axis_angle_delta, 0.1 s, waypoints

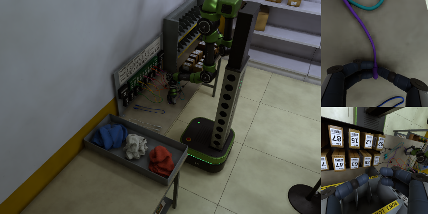R 298 -323 314, 11 46 -88, -24 87 43, 22, tips 0 -20 130, 12 18 131, -12 19 130. L 305 255 0, 10 7 -99, -77 63 -3, 7, tips 0 14 128, 12 -10 130, -12 -9 131. Base. Camera -424 1809 1490, 35 -66 -67, -88 -48 1

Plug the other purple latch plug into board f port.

right position: 0.1 0.1 0.0; gripper: 2.2; thumb: 0.0 0.0 0.0; index: 0.0 0.0 0.0; middle: 0.0 0.0 0.0
left position: 0.0 0.0 -0.5; rotation: -0.46 -0.89 0.01 0.1; gripper: 0.0; thumb: 0.0 -1.0 -0.6; index: 0.0 0.7 -0.4; middle: 0.0 0.7 -0.5
base: 0.0 -0.1 0.0
